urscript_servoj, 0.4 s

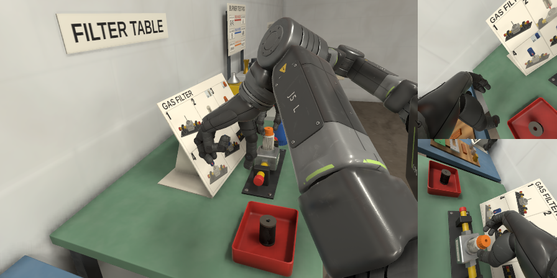R joints 125 51 -94 113 -77 62 -168, 467 -116 146, 0 0 -100, 62 79 0, 39, tips 15 20 124, 24 74 125, 6 74 125, -10 41 66, -21 39 59. L joints 117 54 -69 113 83 -97 52, 480 215 217, 0 0 -100, -100 9 0, 60, tips 15 -10 124, 24 -84 125, 7 -84 125, -10 -40 66, -21 -39 60. Torso joints 179. Base. Camera 337 622 459, 37 -83 -42, -92 -38 -5
servoj([2.1863, 0.8874, -1.6486, 1.9720, -1.3369, 1.0757, -2.9236]) # right
rq_move(151) # right
set_thumb([0.015, 0.020, 0.124]) # right
set_index([0.024, 0.074, 0.125]) # right
set_middle([0.006, 0.074, 0.125]) # right
set_ring([-0.010, 0.041, 0.066]) # right
set_little([-0.021, 0.039, 0.059]) # right
servoj([2.0401, 0.9398, -1.2036, 1.9691, 1.4482, -1.6846, 0.9127]) # left
rq_move(97) # left
set_thumb([0.015, -0.010, 0.124]) # left
set_index([0.024, -0.084, 0.125]) # left
set_middle([0.007, -0.084, 0.125]) # left
set_ring([-0.010, -0.040, 0.066]) # left
set_little([-0.021, -0.039, 0.060]) # left
set_torso([0.179])
set_base([0.000, 0.000, 0.0000])

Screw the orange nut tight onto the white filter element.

servoj([2.1860, 0.8863, -1.6480, 1.9691, -1.3327, 1.0760, -2.9276]) # right
set_index([0.024, 0.075, 0.125]) # right
set_ring([-0.010, -0.041, 0.065]) # left
set_little([-0.021, -0.039, 0.059]) # left
set_base([0.000, 0.000, 0.0003])
